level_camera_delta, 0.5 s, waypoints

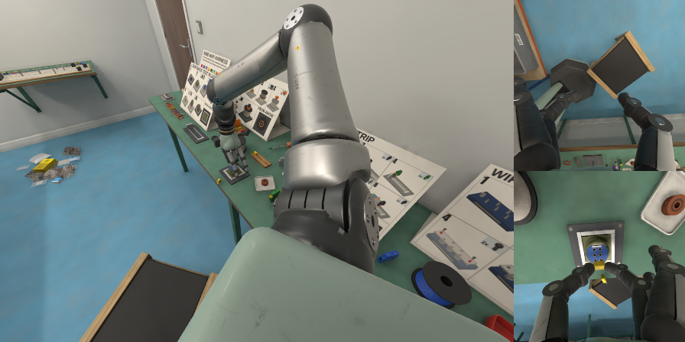R -107 514 597, 1 100 -2, 61 -2 -79, 13, tips 0 -16 145, 23 78 145, 0 14 147, -23 78 145. L -424 375 -33, 0 100 0, -47 0 88, 57, tips 0 38 145, 23 -102 130, 0 -36 146, -23 -99 133. Base. Head -63 43. Camera 588, 0 69 73, 100 0 0

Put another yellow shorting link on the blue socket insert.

R496505500500501500487t500510496i500500500m500483493r500500500 L500500500500500500501t500501500i500500500m500500500r500496496 B500500500
